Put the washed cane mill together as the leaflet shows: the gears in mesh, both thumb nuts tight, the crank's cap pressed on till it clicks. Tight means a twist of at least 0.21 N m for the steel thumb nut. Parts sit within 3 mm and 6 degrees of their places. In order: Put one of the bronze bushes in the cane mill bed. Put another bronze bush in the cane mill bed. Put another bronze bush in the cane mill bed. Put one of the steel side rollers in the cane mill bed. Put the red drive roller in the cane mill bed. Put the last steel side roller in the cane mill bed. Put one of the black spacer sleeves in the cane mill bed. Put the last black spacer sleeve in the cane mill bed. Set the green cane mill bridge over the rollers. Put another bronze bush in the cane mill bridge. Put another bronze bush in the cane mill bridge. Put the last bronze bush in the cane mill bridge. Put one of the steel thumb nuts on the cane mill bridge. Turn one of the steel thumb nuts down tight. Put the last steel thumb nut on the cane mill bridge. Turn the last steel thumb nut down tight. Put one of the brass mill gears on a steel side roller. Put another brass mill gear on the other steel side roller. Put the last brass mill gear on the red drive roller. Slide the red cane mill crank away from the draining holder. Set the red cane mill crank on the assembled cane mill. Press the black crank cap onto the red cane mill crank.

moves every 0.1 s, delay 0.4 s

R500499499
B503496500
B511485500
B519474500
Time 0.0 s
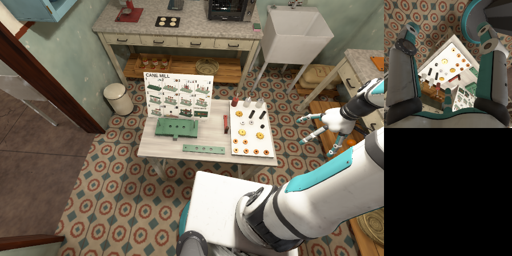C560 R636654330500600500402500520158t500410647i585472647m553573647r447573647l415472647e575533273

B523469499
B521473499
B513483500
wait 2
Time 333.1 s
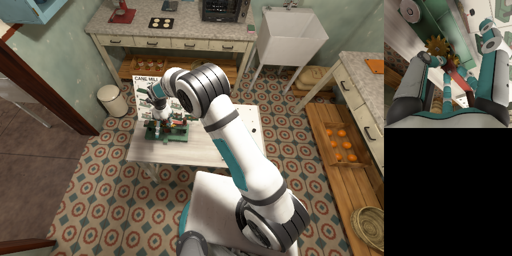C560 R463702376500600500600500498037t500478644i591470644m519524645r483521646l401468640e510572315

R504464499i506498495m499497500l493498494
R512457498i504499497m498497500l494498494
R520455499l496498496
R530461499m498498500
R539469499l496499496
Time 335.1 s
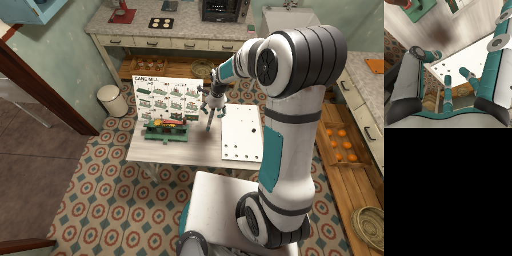C560 R537683377499600500600501499053t500466646i613464629m520528646r479528647l389464630e547547307

R546521499
R546522499
R545523499
R544524499
R544525499
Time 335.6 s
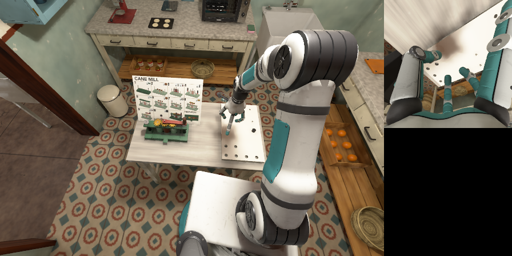C560 R563694378500600500600500500053t500466646i613464629m520528646r479528647l389464630e559552314

R544526500
R542527499
R538526499
R532524499501499500500
R522519499
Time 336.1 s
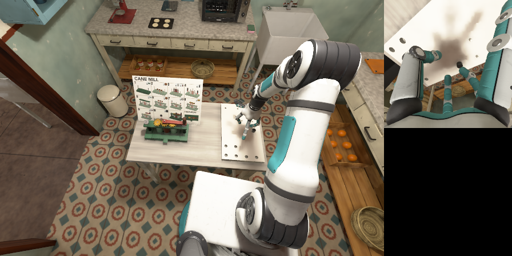C560 R589710378500600500600500500053t500466646i613464629m520528646r479528647l389464630e572563321

R513513499
R505506499
hold
hold
hold
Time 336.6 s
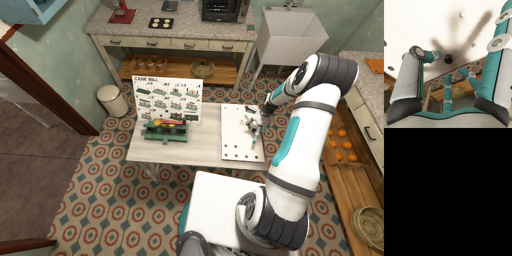C560 R602721378499600500600501501053t500466646i613464629m520528646r479528647l389464630e582573325

hold
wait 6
R499505499t500503500m498498500r502498500l499500499
R499511498t500504500m498496500r503496500
R499514498t500504500m498496500
R500512498t500504500m498496500r503496500l498499498
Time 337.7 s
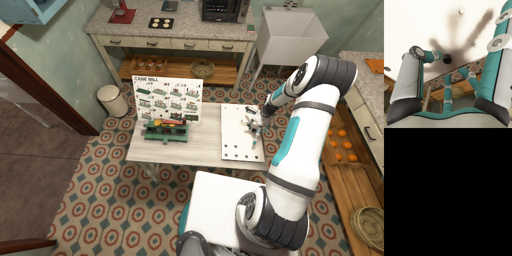C560 R602722378500600500600500501053t500466646i613464629m520528646r480528647l389464630e582574325

R500509499t500504500m497497500r503496500
R500506499t500504500m497497500r503496500
Rt500504500m497497500r503496500
Rt500504500m497496500r503496500
Rt500504500m497496500r503496500
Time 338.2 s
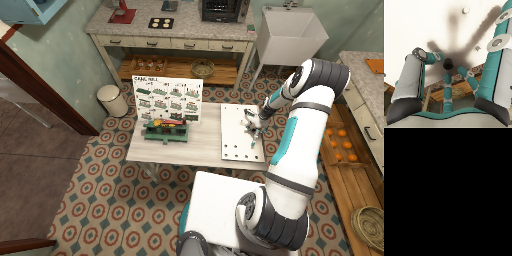C560 R602728377500600500600500501041t500472646i613464629m517523646r483523647l389464631e583578328

Rt500504500m497496500r503496500
Rt500504500m497496500r503496500
Rt500504500m497496500r503496500
Rt500504500m497496500r504496500
Rt500504501m497496500r504495500
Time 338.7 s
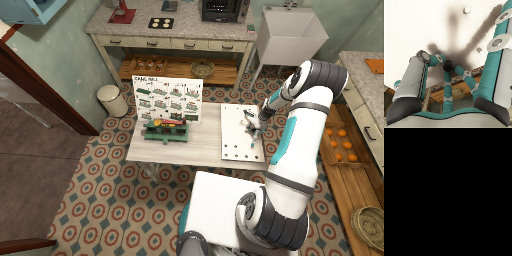C560 R602729377500600500600500501027t500479646i613464629m513518647r488516647l388464630e583579328

Rt500503499m498497499r503497498
Rt500511493i498500502m494492494r506491493l501501501
R500498499t500518487i495501505m490486489r510486488l504502504
R500491499t500520486i493502506m489485488r511485488l507502506
R498482498t500519488i492503506m489486490r511486490l507502506
